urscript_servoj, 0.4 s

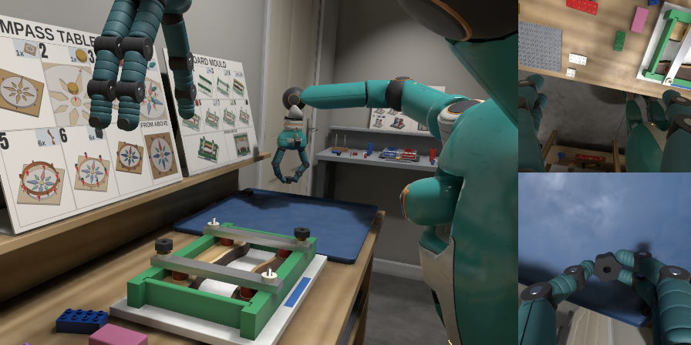R joints 84 98 -75 82 104 -83 -18, 452 -544 966, 0 0 -100, 93 38 0, 21, tips 0 -19 145, 12 20 146, -12 19 146. L joints 117 80 -68 83 -71 115 -54, 470 337 1199, 0 0 -100, 0 -100 0, 126, tips 0 75 145, 12 -74 147, -12 -74 147. Torso joints 456. Base. Camera 298 702 1218, 19 -96 -19, -98 -20 5
servoj([1.4669, 1.7032, -1.3136, 1.4397, 1.8143, -1.4473, -0.3095]) # right
rq_move(212) # right
set_thumb([0.000, -0.019, 0.145]) # right
set_index([0.012, 0.020, 0.146]) # right
set_middle([-0.012, 0.019, 0.146]) # right
servoj([2.0495, 1.3891, -1.1842, 1.4554, -1.2353, 2.0145, -0.9456]) # left
rq_move(0) # left
set_thumb([0.000, 0.075, 0.145]) # left
set_index([0.012, -0.074, 0.147]) # left
set_middle([-0.012, -0.074, 0.147]) # left
set_torso([0.456])
set_base([0.000, 0.000, 0.0000])

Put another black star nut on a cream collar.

servoj([1.4855, 1.6912, -1.2736, 1.5431, 1.7949, -1.4751, -0.4805]) # right
rq_move(242) # right
set_thumb([0.000, -0.006, 0.140]) # right
set_index([0.012, 0.010, 0.143]) # right
set_middle([-0.012, 0.010, 0.143]) # right
set_base([0.000, 0.000, -0.0001])
